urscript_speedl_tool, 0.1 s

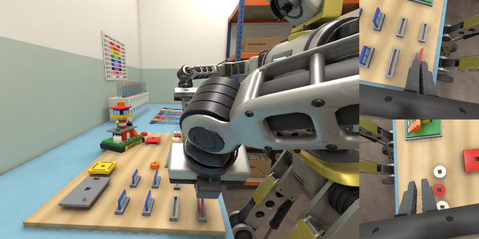R 34 148 775, 4 87 -49, -100 0 -9, 10. L 44 200 304, 3 79 61, 100 0 -5, 3. Base. Camera 274, 0 22 98, 100 0 0

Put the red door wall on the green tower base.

speedl(in_tool([0.000, 0.000, 0.000, 0.00, 0.00, 0.00]), a=5) # right
rq_move(231) # right
speedl(in_tool([0.155, -0.008, -0.042, 0.00, 0.00, 0.00]), a=5) # left
rq_move(254) # left
set_base([0.000, 0.000, 0.00])
